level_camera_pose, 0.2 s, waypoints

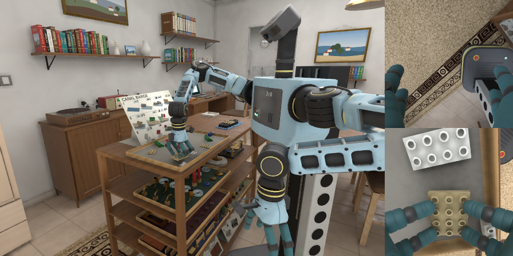R -65 395 906, 0 100 0, 71 0 -70, 28, tips 19 -22 109, 19 23 109, -19 23 109, -19 -22 109. L 175 422 436, 0 100 0, -20 0 98, 112, tips 19 66 131, 19 -66 131, -19 -66 131, -19 66 131. Base. Camera 421, 0 27 96, 100 2 0
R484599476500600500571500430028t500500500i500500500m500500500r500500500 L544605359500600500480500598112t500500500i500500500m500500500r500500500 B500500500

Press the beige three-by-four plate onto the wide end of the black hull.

R484595478500600500571500430013t500504498i500493497m500493497r500506497
